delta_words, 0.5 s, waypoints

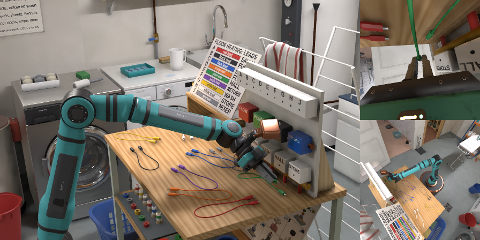R 292 857 1565, 64 58 -51, 62 0 78, 13. Camera 932, -2 37 93, 100 4 0

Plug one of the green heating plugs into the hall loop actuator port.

R left 94 up 137 away 64 tipnear 5 ccw 14 tipright 8 close 13
